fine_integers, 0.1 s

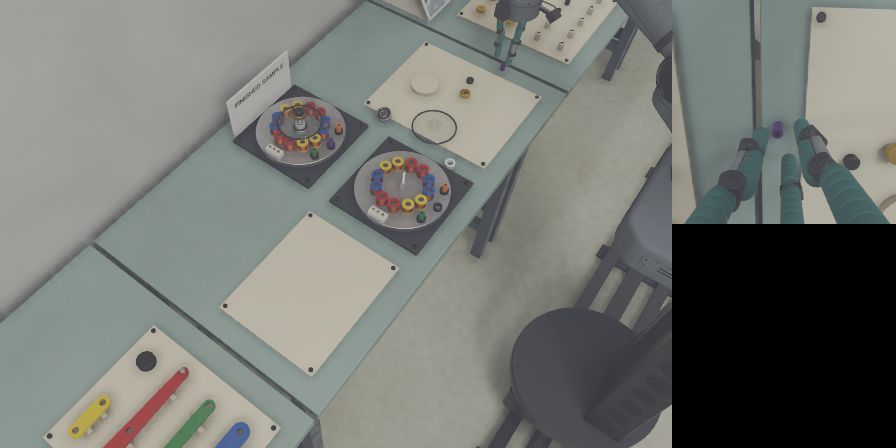R 607 -328 912, -1 0 -100, -70 72 1, 31. Base. Camera 176 924 2035, 35 -42 -84, -79 -61 -2
60718,-32763,91193,11819,-29028,-70,3055,0,0,0

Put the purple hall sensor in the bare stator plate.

60718,-32863,90992,11813,-29033,-61,3052,1,-2,0
